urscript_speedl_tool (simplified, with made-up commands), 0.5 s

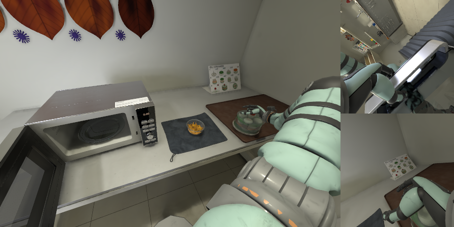R 450 392 573, -76 38 53, 55 -5 83, 38, tips 13 5 105, 13 74 105, 5 37 62. L -404 409 -42, 82 7 56, -56 -1 83, 25, tips 13 -21 104, 17 -58 105, 3 -58 105. Base. Head -38 36. Camera 1568, 0 59 81, 100 0 0

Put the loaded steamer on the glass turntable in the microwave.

right: speedl(in_tool([-0.088, 0.061, -0.093, -0.26, 0.41, 0.15]), a=5)
right: rq_move(136)
right: set_thumb([0.000, 0.000, 0.000])
right: set_index([0.000, 0.000, 0.000])
right: set_middle([0.000, 0.000, 0.000])
left: speedl(in_tool([0.000, -0.001, 0.001, 0.00, 0.00, 0.00]), a=5)
left: rq_move(178)
left: set_thumb([0.000, 0.000, 0.000])
left: set_index([0.000, 0.000, 0.000])
left: set_middle([0.000, 0.000, 0.000])
set_base([0.000, 0.000, 0.000])
set_head([0.00, 0.00])
